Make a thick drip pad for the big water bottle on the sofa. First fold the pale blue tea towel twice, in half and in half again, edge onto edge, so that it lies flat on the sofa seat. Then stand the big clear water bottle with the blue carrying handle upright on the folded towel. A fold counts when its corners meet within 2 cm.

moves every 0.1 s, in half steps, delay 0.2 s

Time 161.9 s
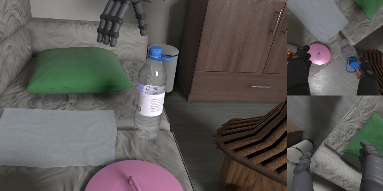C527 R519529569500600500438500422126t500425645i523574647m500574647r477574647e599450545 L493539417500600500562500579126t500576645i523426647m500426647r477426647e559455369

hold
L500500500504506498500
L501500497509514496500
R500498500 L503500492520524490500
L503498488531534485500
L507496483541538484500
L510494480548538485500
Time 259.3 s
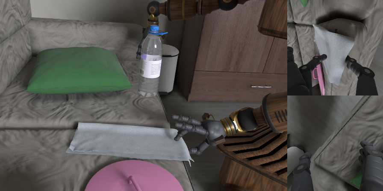C527 R519601569500600500438500421126t500425645i523574647m500574647r477574647e599522545 L545627414411546490545589505043t500531645i523398629m500471647r477397629e644541380

L510486493t500494500m500505500
L510486493t500494500m500505500
L508488494t500494500m500505500
L506490495t500494500m500505500
L507492496t500494500m500505500
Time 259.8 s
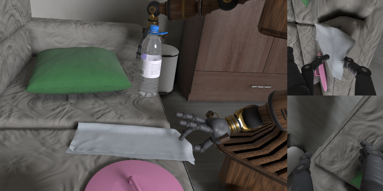C527 R519601569500600500438500421126t500425645i523574647m500574647r477574647e599522545 L548623412411546491545589505027t500523645i523398629m500478647r477397629e646537378

L505494497t500494500m500505500
L504496498t500494500m500505500
L504500498t500494500m500505500
L504502498t500494500m500505500
L504504500t500494500m500505500
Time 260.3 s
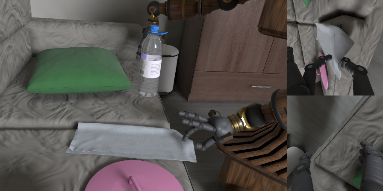C527 R519601569500600500438500421126t500425645i523574647m500574647r477574647e599522545 L549622412411545491545589505011t500515645i523398629m500485647r477397629e647535376

Lt500494500m500505500
L503504501t500494500m500505500
Lt500494500m500506500
L503502501t500493499m500507499
Lt500496498m500504498
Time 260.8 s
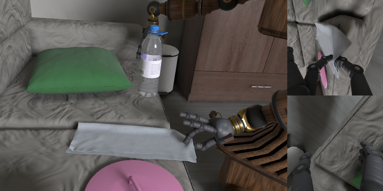C527 R519601569500600500438500421126t500425645i523574647m500574647r477574647e599522545 L550623412411546490545589505000t500508646i523398629m500490648r477397629e647536377

Lt500489495i500502502m500514494r500502502
Lt500483491i500504504m500523488r500506505
Lt500480489i500506505m500529484
Li500506505r500506505
Li500506505r500506505
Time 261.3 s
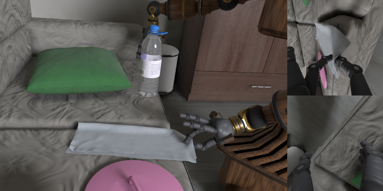C527 R519601569500600500438500421126t500425645i523574647m500574647r477574647e599522545 L550623412411545490545589505000t500507646i523400631m500490648r477401632e648536378

Li500507505r500507505
Li500507505r500507505
Li500507504r500507504
Li500507504r500507504
Li500506504r500506503
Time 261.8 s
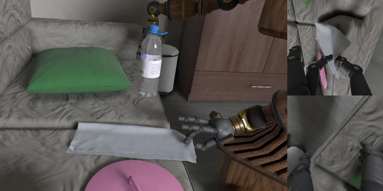C527 R519601569500600500438500421126t500425645i523574647m500574647r477574647e599522545 L550623412411545491545589505000t500507646i523410639m500490648r477410639e647536378

Li500506503r500506503
Lr500506503
Li500502501r500505502
Li500503501
Lr500502501
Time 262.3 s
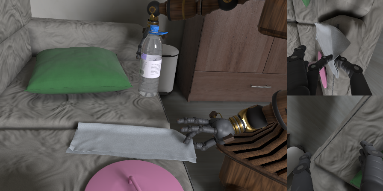C527 R519601569500600500438500421126t500425645i523574647m500574647r477574647e599522545 L550623412411545491545589505000t500507646i523419644m500490648r477420644e647536378

hold
Li500501501
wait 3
Li500500499
Li500499499
Li500500499
hold
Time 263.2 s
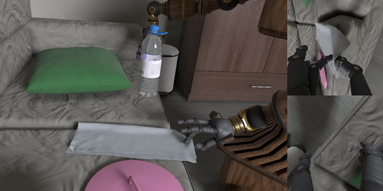C527 R519601569500600500438500421126t500425645i523574647m500574647r477574647e599522545 L550623412411545491545589505000t500507646i523422645m500490648r477422645e647536378

Li500501500
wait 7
L497492499
L497482499
L494466501499500503500
L488454499
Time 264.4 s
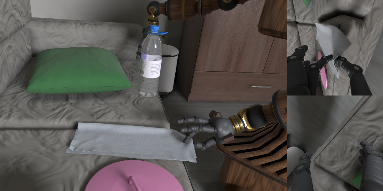C527 R519601569500600500438500421126t500425645i523574647m500574647r477574647e599522545 L550622412411545491545589505000t500507646i523423645m500490648r477422645e647535377

L475442499499498503500
L464436500498500505500
L453434499498500505500
L442436499498500505500
L433442499497500504500
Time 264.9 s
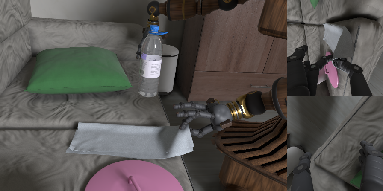C527 R519601569500600500438500421126t500425645i523574647m500574647r477574647e599522545 L543608411410543490542590504000t500507646i523423645m500490648r477422645e644530370

L427450500
L420458501498500501500
L418466500496500502500
L415472499496500500500
L412478498
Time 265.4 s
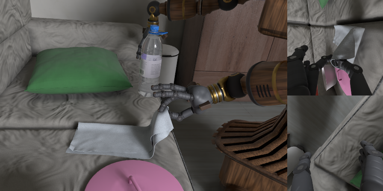C527 R519601569500600500438500421126t500425645i523574647m500574647r477574647e599522545 L523594412409541490541591502000t500507646i523423645m500490648r477422645e617525356

L412486498498500496500
L412494498499502494500
L411500499499502489500
L411506499498500483500
L413516500498500474500
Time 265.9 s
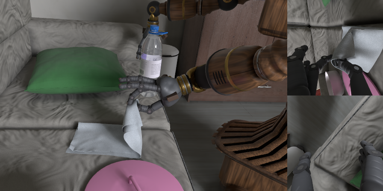C527 R519601569500600500438500421126t500425645i523574647m500574647r477574647e599522545 L499590411411544490544590500000t500507646i523423645m500490648r477422645e583516353

L418522500501502466500
L426526498504502462500
L434526497503500461500
L445528498504500458500
L455530500506500457500
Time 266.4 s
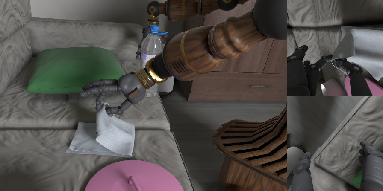C527 R519601569500600500438500421126t500425645i523574647m500574647r477574647e599522545 L477596410427567491568574500000t500507646i523423645m500490648r477422645e562508358

L460530500506500457500
L467532501505502455500m500528485
L471534501505502455500
L476538501504502458500
L480538501505502460500
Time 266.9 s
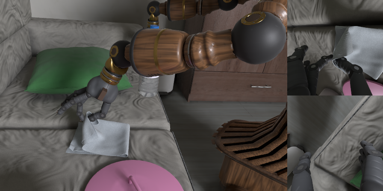C527 R519601569500600500438500421126t500425645i523574647m500574647r477574647e599522545 L466605410460591495591540503000t500507646i523423645m500490647r477422645e558523367

L485538501504502462500
L487536502503500465500
L492528502503500474500
L496516500501500484500
L499508498498500492500
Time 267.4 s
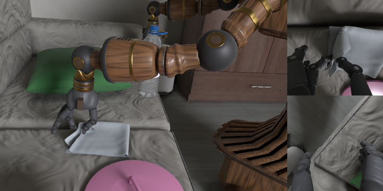C527 R519601569500600500438500421126t500425645i523574647m500574647r477574647e599522545 L462616411495600500600505503000t500507646i523423645m500490647r477422645e548538391

hold
hold
hold
hold
hold
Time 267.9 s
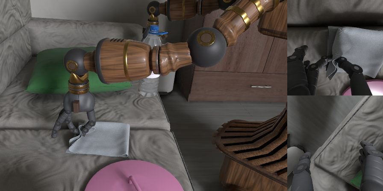C527 R519601569500600500438500421126t500425645i523574647m500574647r477574647e599522545 L461618411500600500600500503000t500507646i523423645m500490647r477422645e543538398

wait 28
L502498499
L504490500
L507480501
L512464501
L518450500
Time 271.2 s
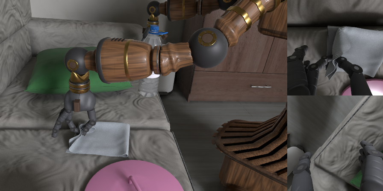C527 R519601569500600500438500421126t500425645i523574647m500574647r477574647e599522545 L462616411500600500600500503000t500507646i523423645m500491647r477422645e544538397

L525442501
L530440503
L534448506
L533460504
L519488502
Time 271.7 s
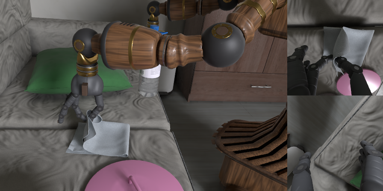C527 R519601569500600500438500421126t500425645i523574647m500574647r477574647e599522545 L468602411499600499600501503000t500507646i523423645m500491647r477422645e548533384

L500514500
L486538498
L478550495
L479552497
L481548498
